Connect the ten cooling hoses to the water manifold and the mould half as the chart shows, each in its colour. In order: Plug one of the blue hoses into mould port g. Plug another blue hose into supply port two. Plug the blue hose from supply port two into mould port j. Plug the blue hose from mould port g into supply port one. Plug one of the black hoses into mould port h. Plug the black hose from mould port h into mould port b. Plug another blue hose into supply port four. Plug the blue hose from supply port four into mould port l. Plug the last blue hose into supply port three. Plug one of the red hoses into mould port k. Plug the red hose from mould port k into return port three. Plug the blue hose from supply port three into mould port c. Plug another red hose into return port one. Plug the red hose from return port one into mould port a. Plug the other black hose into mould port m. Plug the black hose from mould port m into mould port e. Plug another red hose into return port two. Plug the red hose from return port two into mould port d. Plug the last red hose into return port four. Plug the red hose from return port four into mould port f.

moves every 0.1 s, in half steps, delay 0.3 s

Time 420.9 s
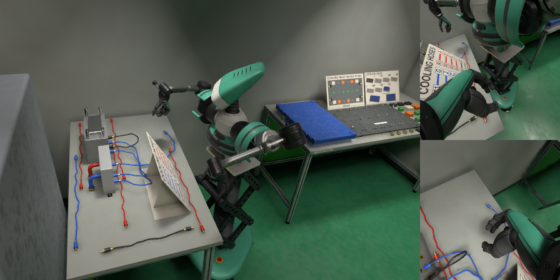C534 R439751687445583490554544571029t515525624i523569625m506568625r490540566l479539560e513720724 L537739513541591502525491403029t515475624i524431625m507432625r490460566l479461560e595666506

R550526586514514484500e568424483
R539558565509514489500e545456486
R526586543505512491500e515484494
R513604521501510496500e490500501
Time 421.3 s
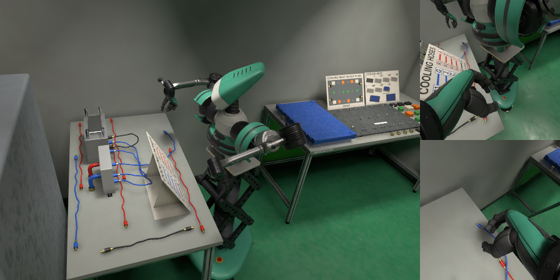C534 R451755708456590505566529569029t515525624i523569625m506568625r490540566l479539560e530705722 L537739513541591502525491403029t515475624i524431625m507432625r490460566l479461560e595666506

R505610507500508498500e473506508
R502610502498508500500e459512507
R502606500498508500500e457514510
R502588500498506500500e463516507
